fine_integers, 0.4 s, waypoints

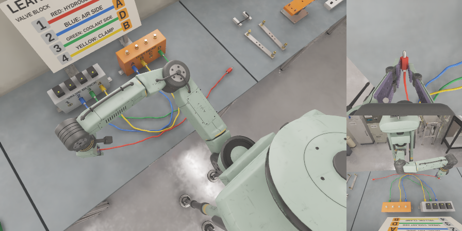R 576 360 68, 0 0 -100, 87 -49 0, 17. Base. Camera 313 264 902, 22 -26 -94, -63 -78 7
57612,35979,6765,-27113,-15812,-19,1711,0,0,0

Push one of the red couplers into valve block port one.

60397,35778,8493,-28171,-14047,-45,0,22,0,0
